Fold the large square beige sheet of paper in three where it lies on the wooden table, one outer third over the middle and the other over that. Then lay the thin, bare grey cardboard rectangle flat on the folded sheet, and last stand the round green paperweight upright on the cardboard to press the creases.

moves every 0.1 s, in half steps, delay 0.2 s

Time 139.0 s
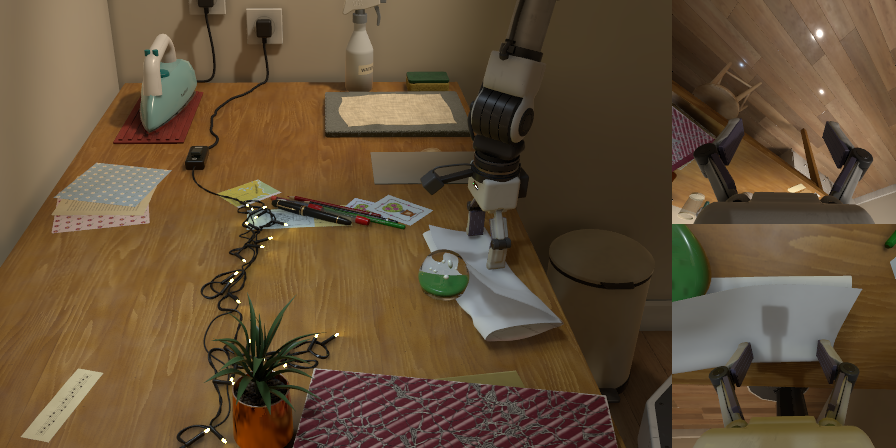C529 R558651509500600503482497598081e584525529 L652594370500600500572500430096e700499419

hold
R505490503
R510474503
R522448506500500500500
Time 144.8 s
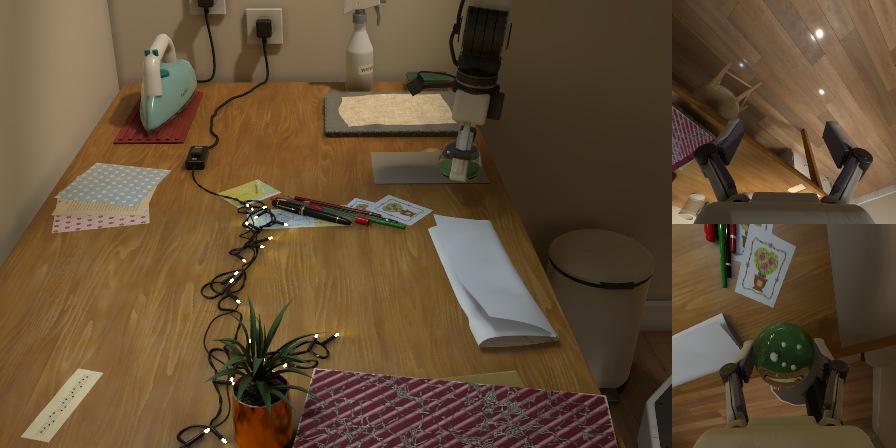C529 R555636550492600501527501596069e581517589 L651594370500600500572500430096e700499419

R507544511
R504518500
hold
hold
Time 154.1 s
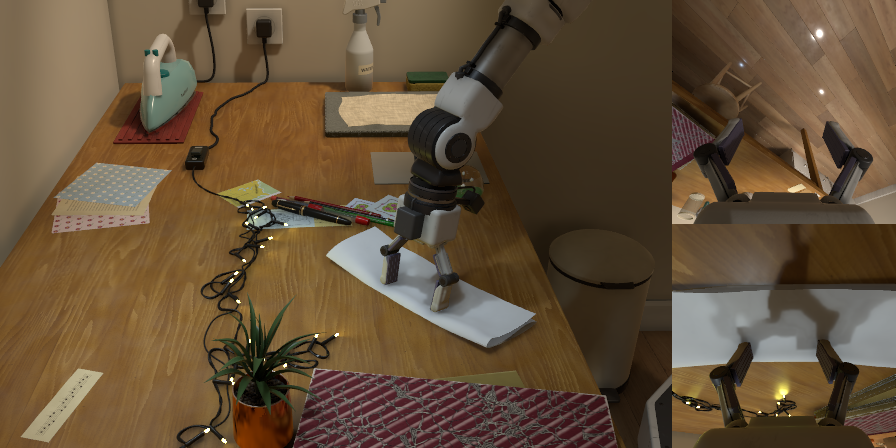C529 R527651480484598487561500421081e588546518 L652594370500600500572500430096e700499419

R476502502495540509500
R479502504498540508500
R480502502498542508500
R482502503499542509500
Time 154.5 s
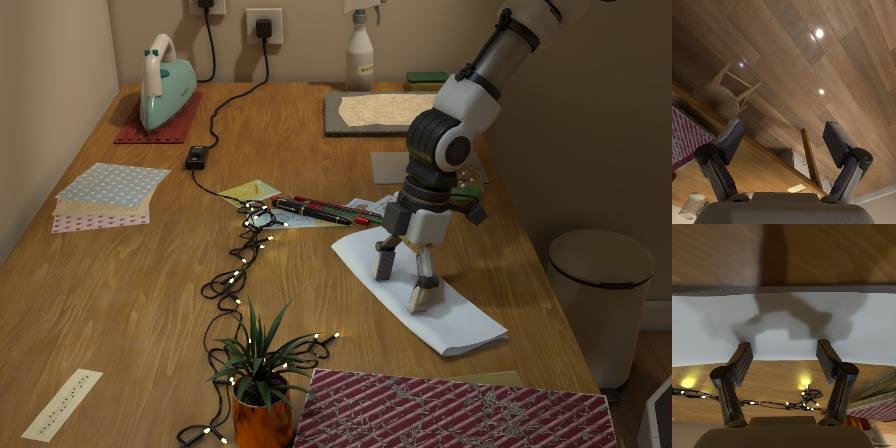C529 R523651480477597488542499409081e588548518 L652594370500600500572500430096e700499419

R482502503499542509500
R485502503499540509500
R489502503499528506500
hold
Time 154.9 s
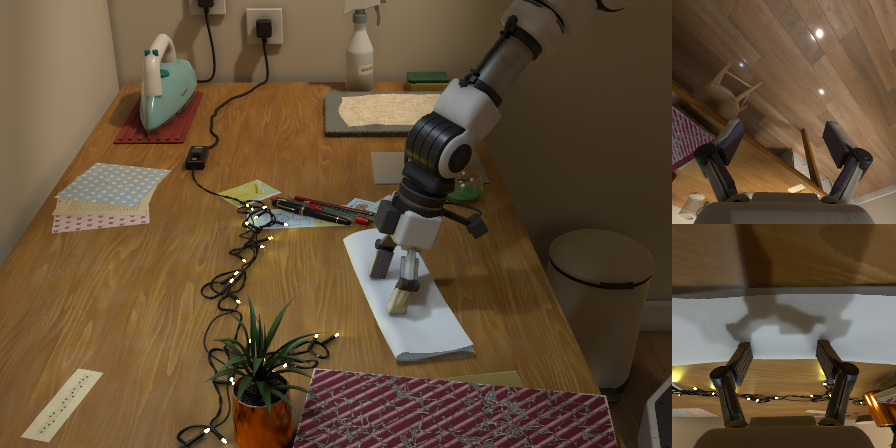C529 R519651480469595496514500401081e589551516 L652594370500600500572500430096e700499419

hold
hold
R493502491501500503500
R487500483500502504500
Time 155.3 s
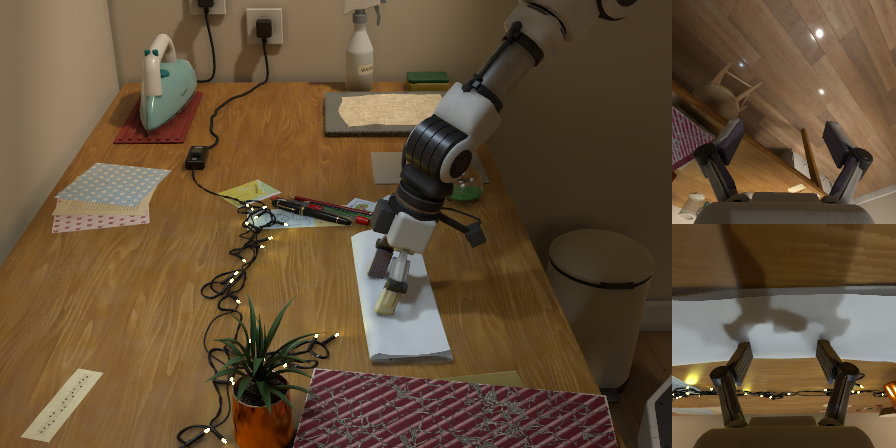C529 R518651480468595497508500400081e590552516 L652594370500600500572500430096e700499419

R489486484
R495468497501502503497
R500434519
R507412544502498501496
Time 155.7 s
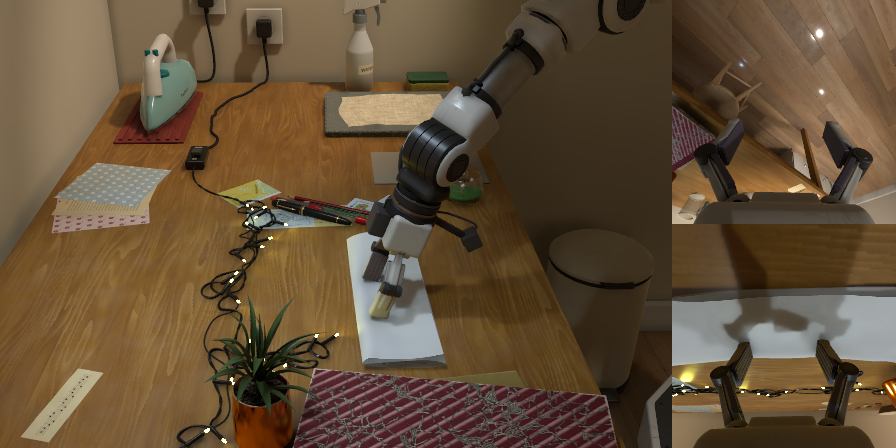C529 R515650478466594497507500400080e591555515 L652594369500600500572500430096e700499419

R513422565505486496500
R521456579511474490500
R524484586515468486500
R524490586516466484495
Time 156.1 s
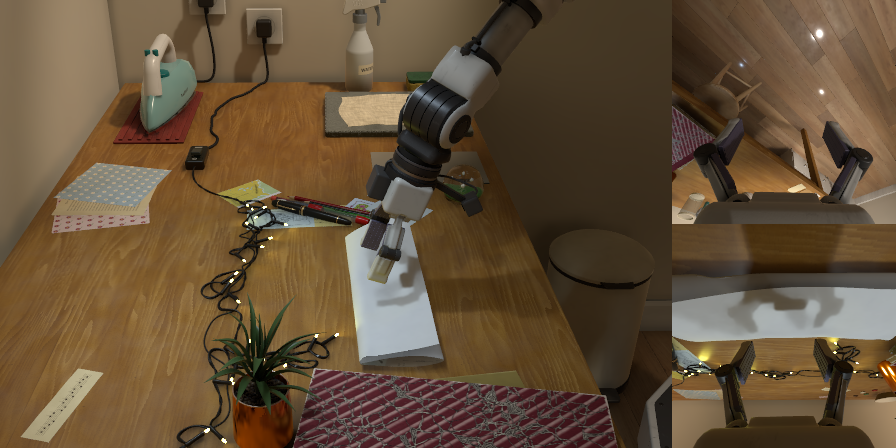C529 R516637486467594497512502401075e587534521 L652594370500600500572500430096e700498419

R524490586518464485500
R524488586518464485497
R524486586517464487500
R525486587515464486497
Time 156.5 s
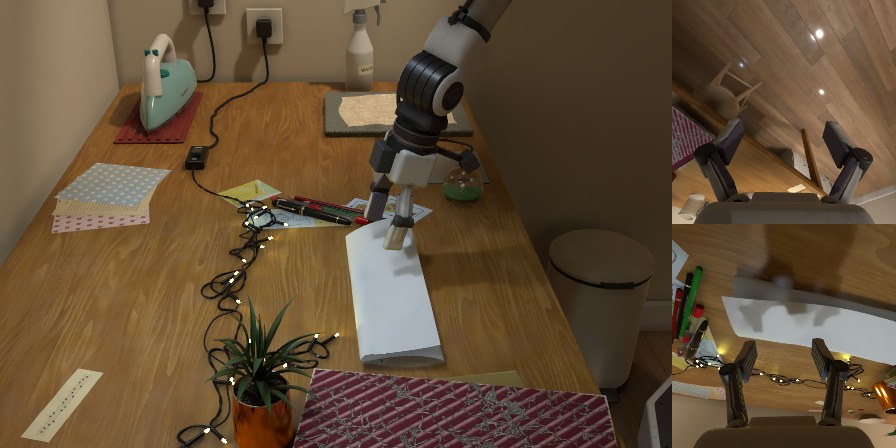C529 R520635501476597500534509407068e583526531 L651594370500600500572500430096e700499419

R525488587515464486500
R524488586518464485497
R523488588518464485500
R524488586517466487497
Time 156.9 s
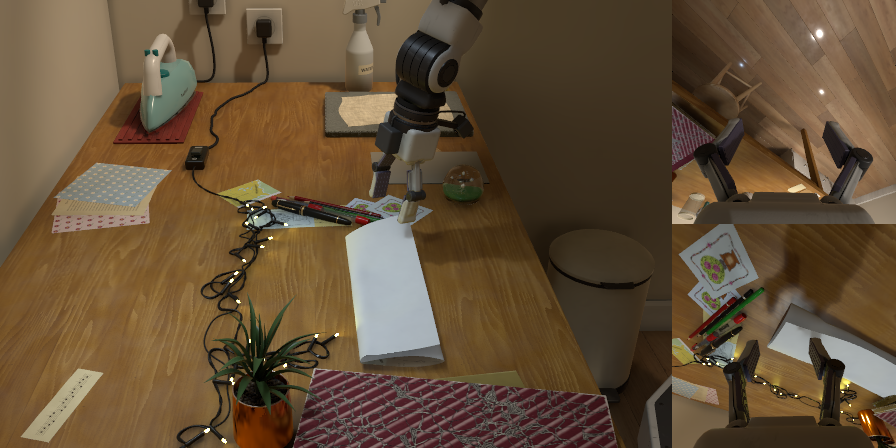C529 R525633517484599505556513418062e581520542 L652594370500600500572500430096e700499419

R524488586517466487500
R524486586517464487500
R523488588518464485500
R524488586518464485495
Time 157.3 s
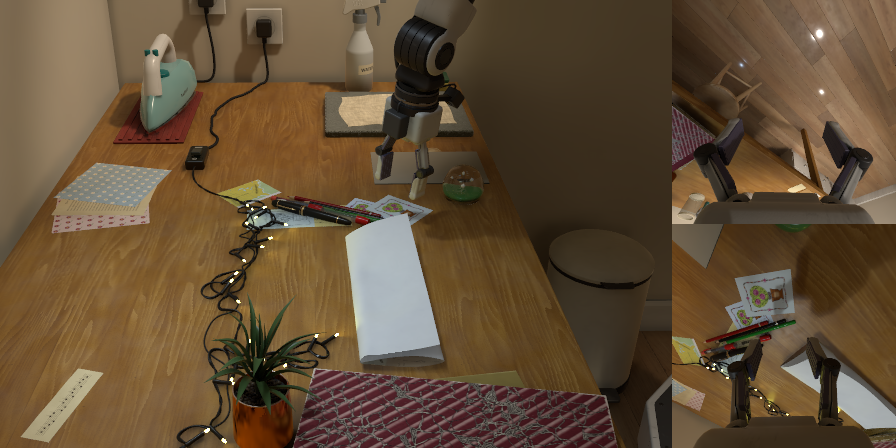C529 R529631535491599513576515437058e579517553 L652594370500600500572500430096e700499419

R524488586517464487500
R524488586517464487496
R527498588517466487500
R532508588517468487500
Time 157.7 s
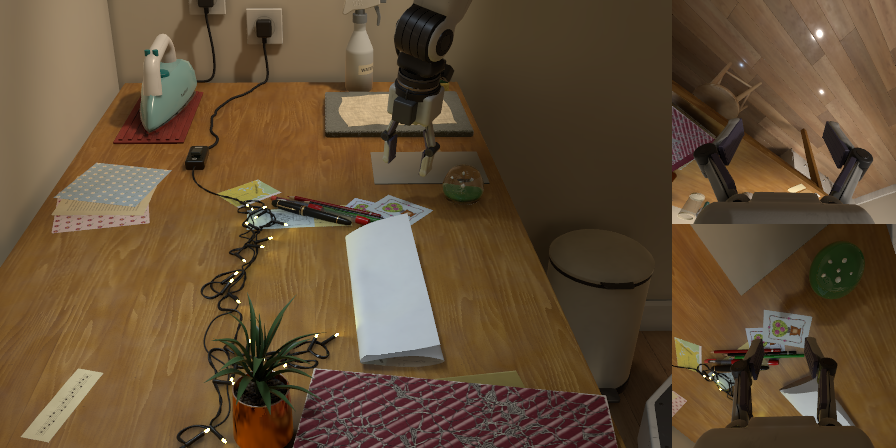C529 R532630548495598519589513455050e579515566 L652594370500600500572500430096e700499419

R533516589516468489500
R534518588516468489494
R534518588516468489500
R534520588516468489497
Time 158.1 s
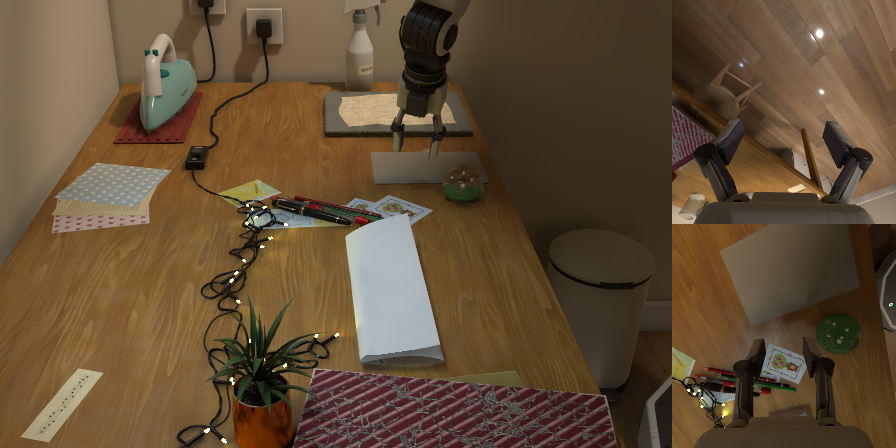C529 R538632566498596529597508479043e579517579 L652594370500600500572500430096e700499419

R534520588516470489500
R532518584515472490500
R522510557511480493500
R512502528
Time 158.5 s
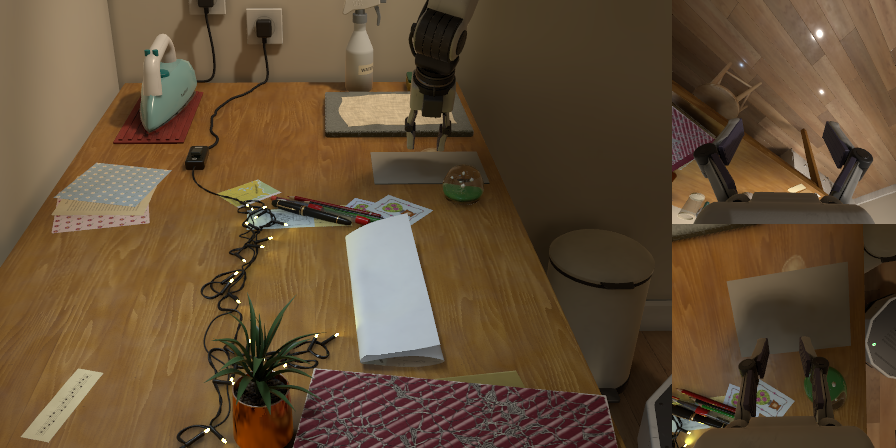C529 R544636580499593536600503497040e581522593 L652594370500600500572500430096e700499419

hold
hold
hold
hold
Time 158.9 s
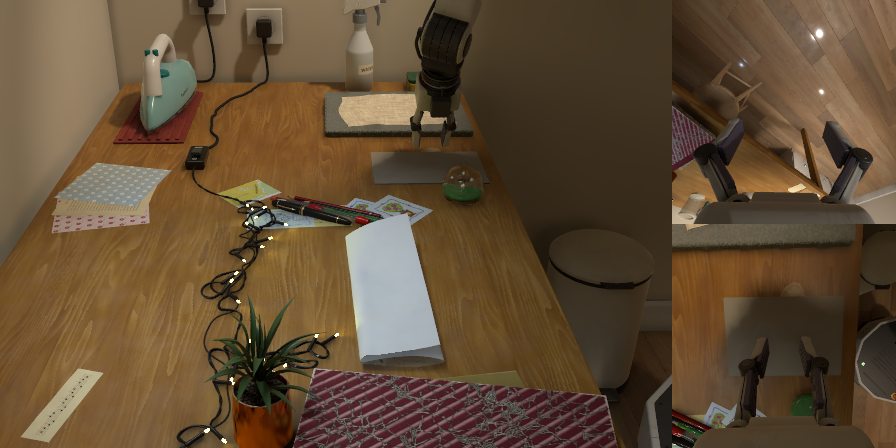C529 R545637585498592539600500504040e582523596 L652594370500600500572500430096e700499419

hold
R507496504
hold
hold
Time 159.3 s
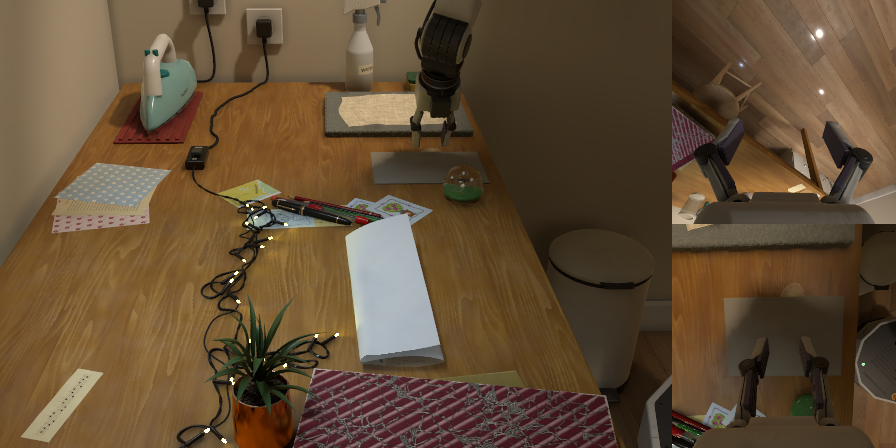C529 R545637585499592539600500504040e582523596 L652594370500600500572500430096e700499419

hold
R499532509
R497564517
R497570517
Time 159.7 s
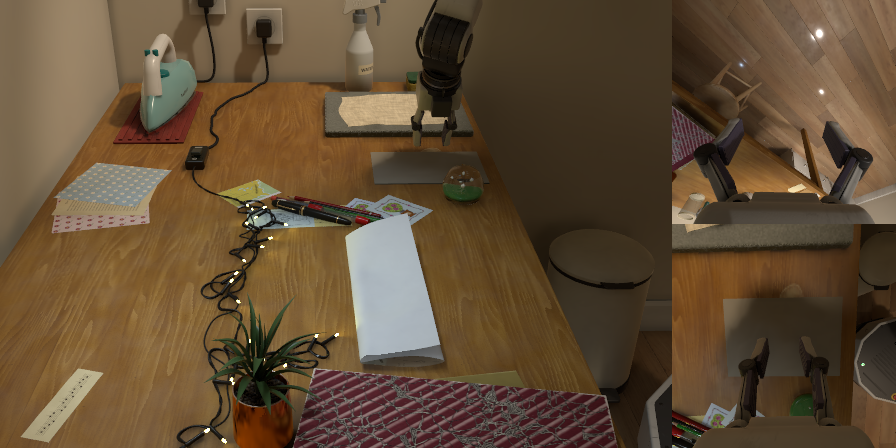C529 R546637585498592539600500503040e582524595 L652594370500600500572500430096e700499419

R500546507
R513518505
R528502507
R542500511
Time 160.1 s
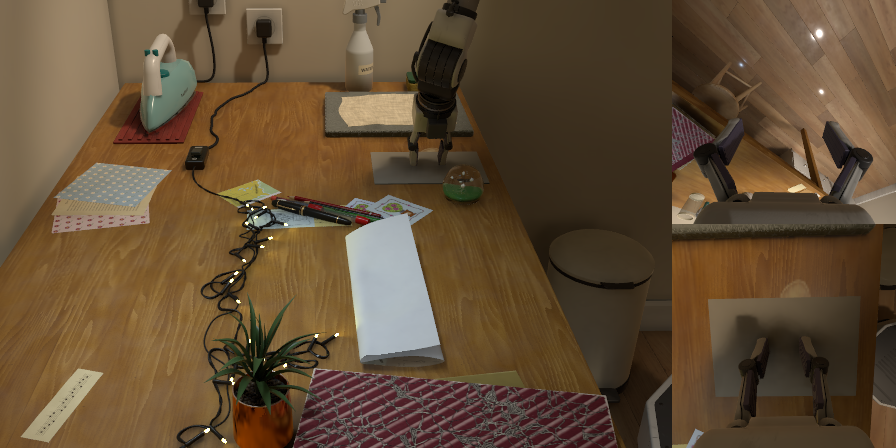C529 R545648588499592540600500503040e578529587 L651594370500600500572500430096e700499419

R549500511
R554500511
R554500511
R556500512
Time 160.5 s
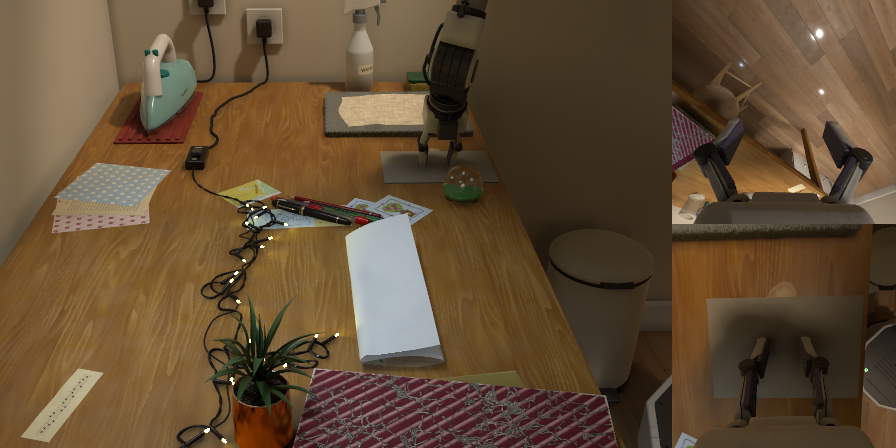C529 R552648589498592539600501504040e581529595 L652594370500600500572500430096e700499419

R553500513
R539500509
hold
hold
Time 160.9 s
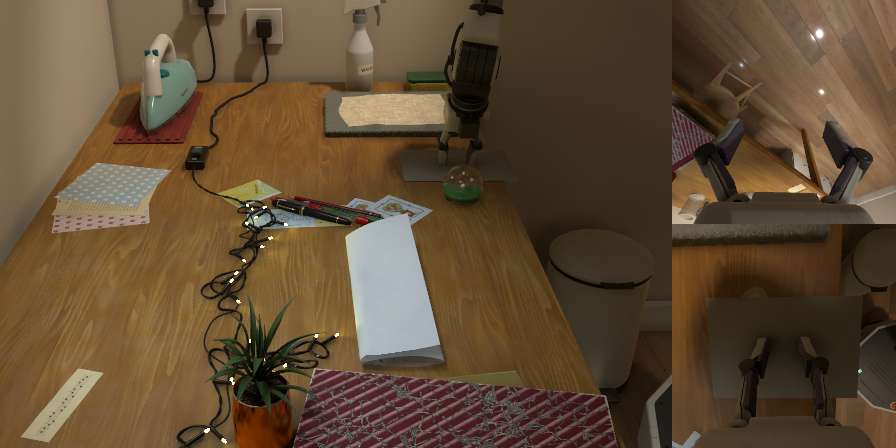C529 R561648591498592539600501504040e584531605 L652594370500600500572500430096e700499419

hold
hold
R503496502 L503494502
R503486502e496484491 L503484502e497492498
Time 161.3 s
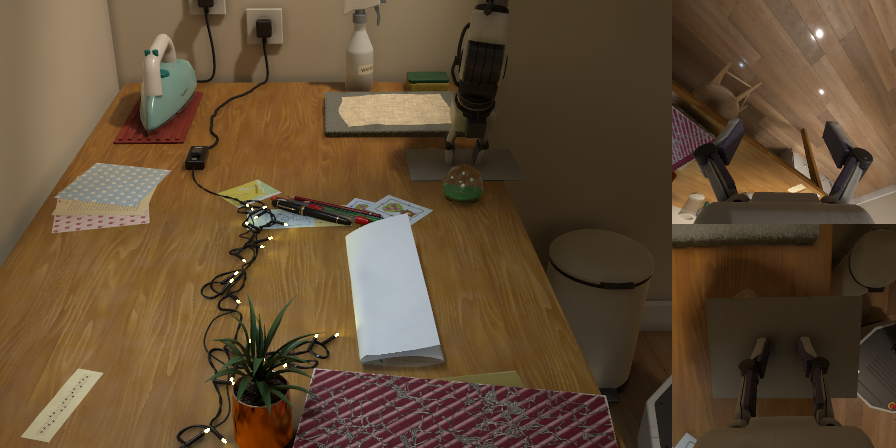C529 R562648591498592539600500504040e584531605 L652594370500600500572500430096e700499419

R503468502e494468490 L503468499e497476498
R504448500e499452495 L503450499e497462498
R504436500e506450510 L504440500e498454499
R504440500e505452508 L504442500e498456499
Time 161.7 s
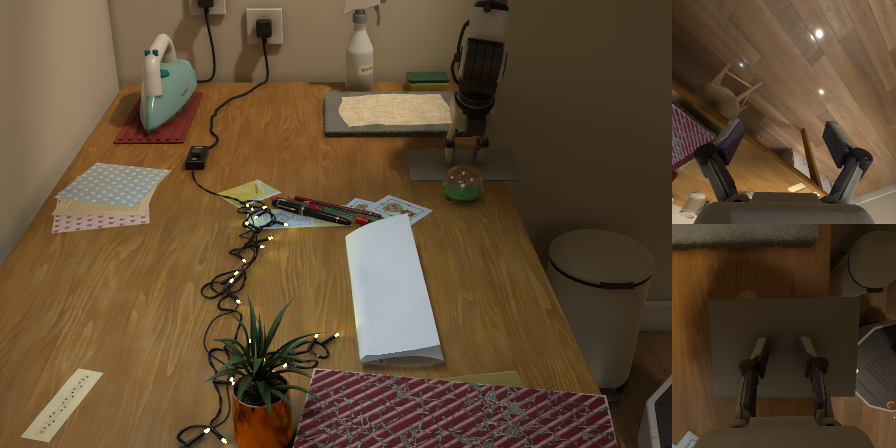C529 R562645591499592539600500504040e585527606 L651590370500600500572500430096e700494419

R503448502e499454497 L503450502e497460498
R503454502e495452488 L502456501e497464498
R502454501e495452488 L503458499e495464497
R502454501e494452487 L503458499e497464498
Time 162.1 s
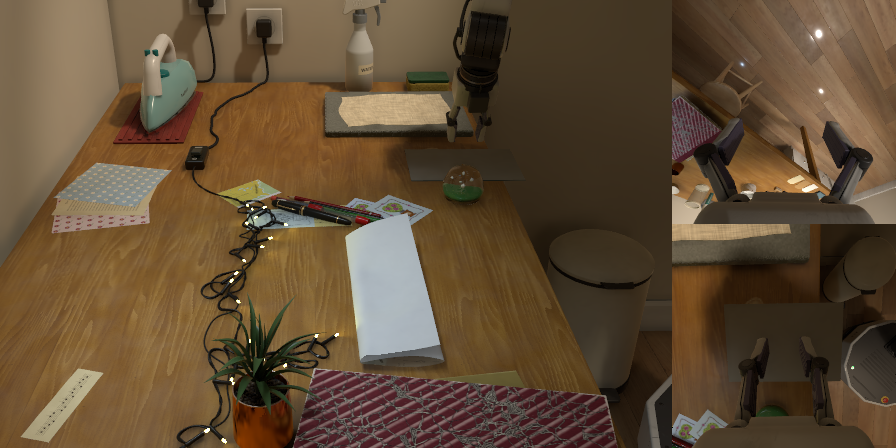C529 R562635591498592539600500503040e586518608 L652580370500600500572500430096e700485419

R503454502e494450487 L504456500e497464498
R503454502e494450487 L504456500e497462498
R503456502e492450482 L504458500e495464497
R502464501e486450469 L504468500e493470496
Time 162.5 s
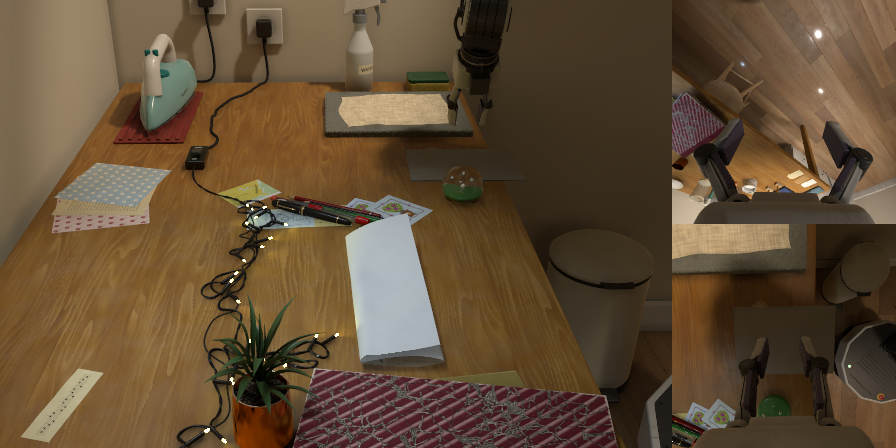C529 R562627591499592539600500503040e586510608 L652572370500600500572500430096e700477419

Re487466471
R504492500
hold
hold
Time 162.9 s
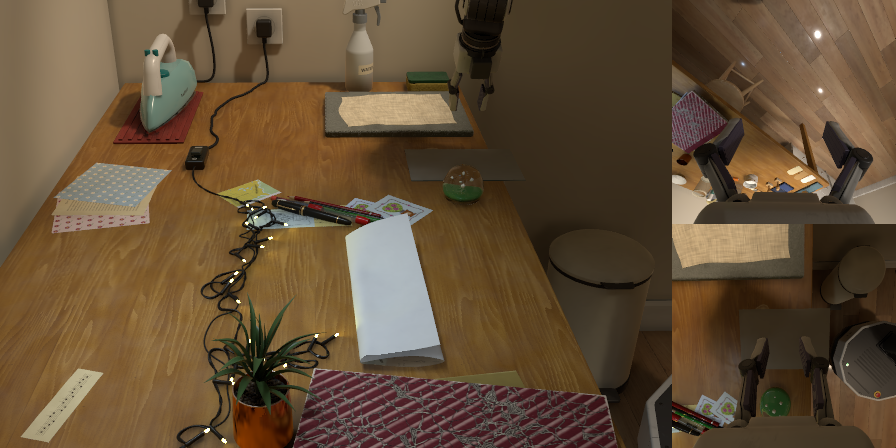C529 R562622591499592539600500503040e584504604 L652567370500600500572500430096e700472418

hold
hold
R504498500
R510502494497500498500
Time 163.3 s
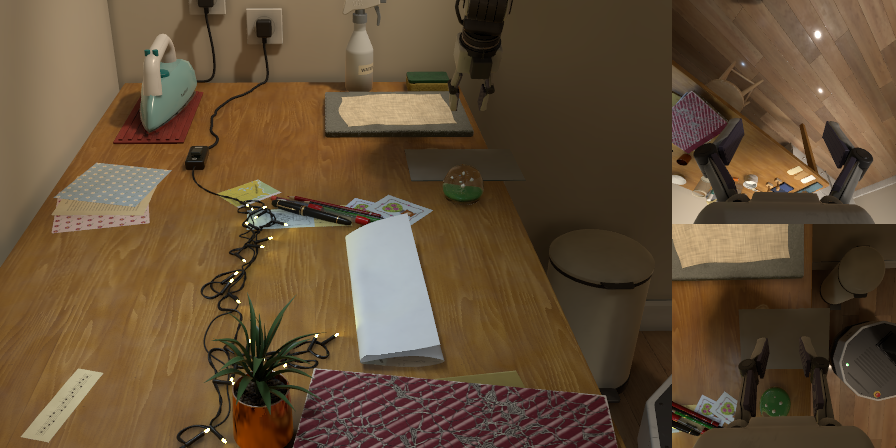C529 R562622591499592539600500504040e584504605 L652567370500600500572500430096e700472419

R520510486491498495500
R530518476484498491500 L502498501
R544528465479498488500
R555534454472498484500
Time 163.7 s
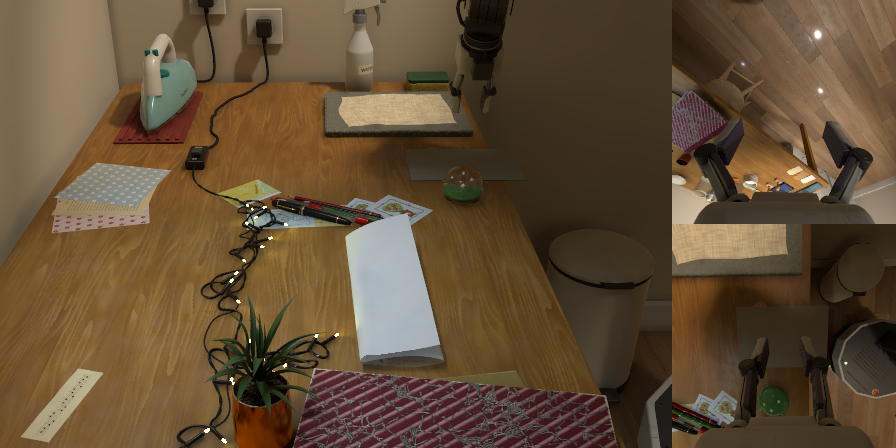C529 R564623589500593536600498504040e584505604 L652567370500600500572500430096e700472419

R568538443466498482500
R576540434460500481500
R583540426456502481500 L504498500
R586538421454506484500
